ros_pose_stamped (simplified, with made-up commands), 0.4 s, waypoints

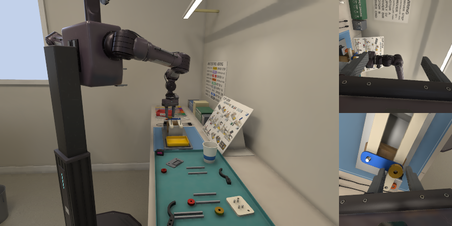R 527 -72 992, 0 0 -100, -97 26 0, 41. L 429 305 1240, 71 -71 0, 0 0 100, 110. Base. Camera -413 -919 1349, 72 65 -26, 67 -74 2
right_pose: {position: {x: 0.5269, y: -0.0721, z: 0.9916}, orientation: {x: 0.607, y: -0.794, z: -0.001, w: 0.002}}
right_gripper: {position: 0.0415}
left_pose: {position: {x: 0.4294, y: 0.3046, z: 1.2402}, orientation: {x: 0.653, y: 0.271, z: 0.269, w: 0.654}}
left_gripper: {position: 0.1100}
base: {forward: 0.0000, left: 0.0000, turn_left: 0.000}

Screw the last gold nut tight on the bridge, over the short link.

right_pose: {position: {x: 0.5159, y: -0.0889, z: 1.0422}, orientation: {x: 0.608, y: -0.794, z: -0.001, w: 0.002}}
left_pose: {position: {x: 0.4294, y: 0.3051, z: 1.2405}, orientation: {x: 0.653, y: 0.271, z: 0.269, w: 0.654}}
base: {forward: 0.0000, left: 0.0001, turn_left: 0.000}
